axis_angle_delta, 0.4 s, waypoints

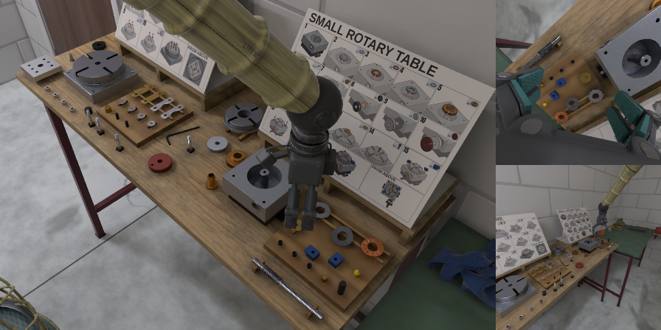R 664 -664 991, 0 0 -100, 84 54 0, 112. Base. Camera 181 -946 1650, 53 45 -71, 65 -76 0

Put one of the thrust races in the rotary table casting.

position: 0.0 -0.8 -0.1; rotation: 0.02 0.01 -1.00 2.0
base: 0.0 0.0 0.0
